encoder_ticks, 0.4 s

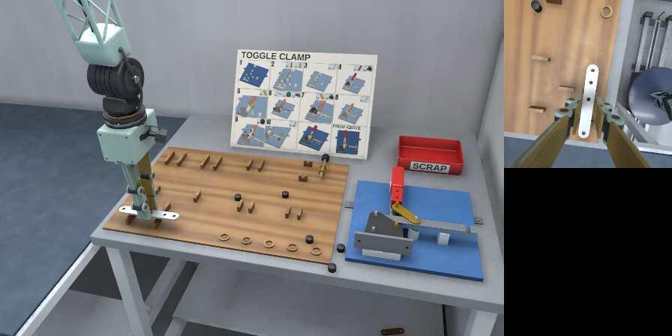R joints 40 38 131 1 12 81, 467 -370 54, 0 0 -100, -85 53 0, 24. Torso joints 154. Base. Camera -472 -406 744, 81 -20 -55, -28 -96 -6
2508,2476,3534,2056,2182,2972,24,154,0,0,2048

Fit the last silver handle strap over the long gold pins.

2593,2469,3484,2050,2240,2782,0,154,0,0,2048
